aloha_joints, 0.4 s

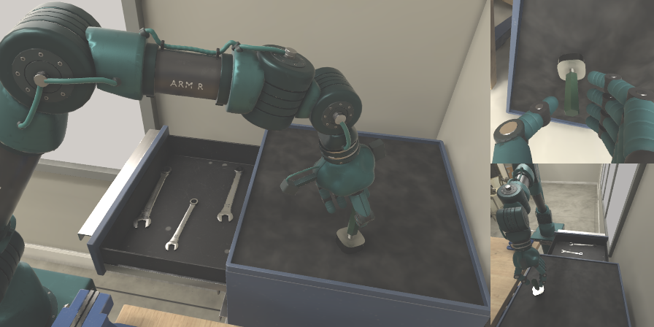R joints 74 27 81 -6 52 -96, 224 -646 222, 15 -30 -94, 90 44 0, 36, tips 0 -28 144, 35 26 147, 12 26 147, -12 26 147, -35 26 147. Camera -331 -555 746, 77 15 -63, 20 -98 1
[1.299, 0.479, 1.422, -0.097, 0.904, -1.670, 0.28, 0.000, -0.028, 0.144, 0.035, 0.026, 0.147, 0.012, 0.026, 0.147, -0.012, 0.026, 0.147, -0.035, 0.026, 0.147]

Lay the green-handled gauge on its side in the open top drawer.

[1.299, 0.494, 1.432, -0.093, 0.877, -1.673, 0.26, 0.000, -0.026, 0.144, 0.035, 0.025, 0.147, 0.012, 0.025, 0.147, -0.012, 0.025, 0.147, -0.035, 0.025, 0.147]
